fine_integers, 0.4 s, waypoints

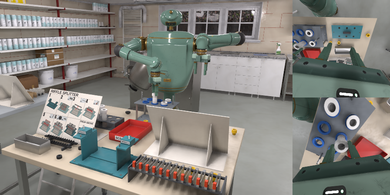R 396 -48 217, 0 0 -100, 85 53 0, 41. L 381 251 375, 0 0 -100, 42 91 0, 58. Base. Camera 2051 271 663, -94 -22 -27, -23 97 1
39613,-4751,21720,-15209,-27467,-16,4077,38087,25145,37530,-6781,-30642,6,5768,0,0,0

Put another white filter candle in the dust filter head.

39553,-4744,20583,-15206,-27465,-20,3486,38091,25156,37525,-6781,-30642,6,5768,2,3,0
